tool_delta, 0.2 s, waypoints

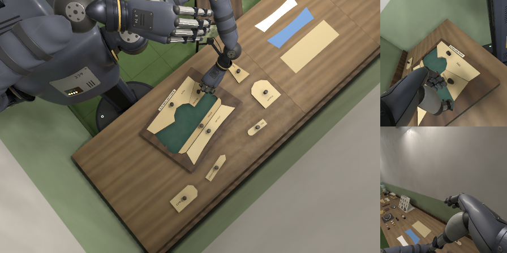R -7 482 343, 55 64 53, 82 -30 -48, 96, tips 15 -12 123, 21 106 124, 4 106 125, -13 107 122, -28 104 102. L 92 1098 398, -1 100 -1, 69 1 72, 33, tips 15 -23 124, 21 -71 125, 4 -71 125, -12 -72 122, -27 -73 109. Camera 1181, 1 99 17, 100 -1 0

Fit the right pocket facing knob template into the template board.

R500500500t500500500 L493525499500500483501t500500500i500500500m500500500r500500500l500500500
